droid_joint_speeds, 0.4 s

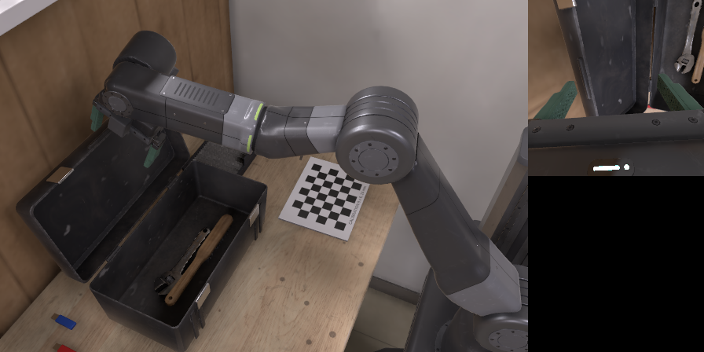R joints 80 46 35 -4 74 -80, 109 -739 1238, 0 -43 -90, 0 90 -43, 110. Torso joints 516. Camera 620 -196 1866, -62 -30 -72, -43 90 -1

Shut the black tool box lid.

[0.02, 0.30, -0.49, 0.02, 0.20, -0.04, 0.17, 0.000]
